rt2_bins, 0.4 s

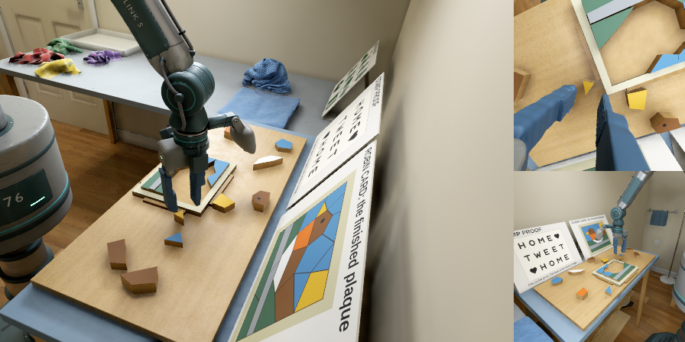R 507 201 84, 0 0 -100, 40 92 0, 38. Camera 887 -199 554, -41 71 -58, 83 55 9

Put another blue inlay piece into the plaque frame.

0 138 108 128 127 128 32 148
